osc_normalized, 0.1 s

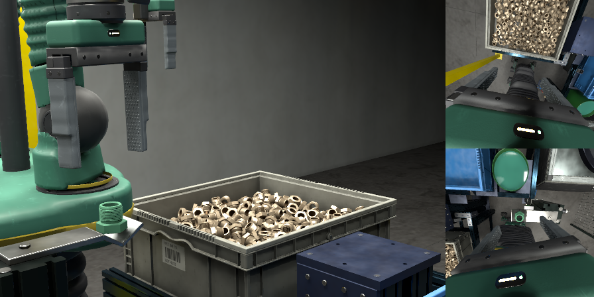R -33 -487 537, 0 -1 -100, -95 -32 0, 99. L 417 118 602, 0 0 -100, 0 -100 0, 110. Camera -356 -1121 661, 60 78 -18, 79 -62 -3

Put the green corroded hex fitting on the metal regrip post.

[-0.003, 0.002, 0.065, 0.000, 0.000, 0.000, -1.00, 0.000, 0.000, 0.000, 0.000, 0.000, 0.000, -1.00]
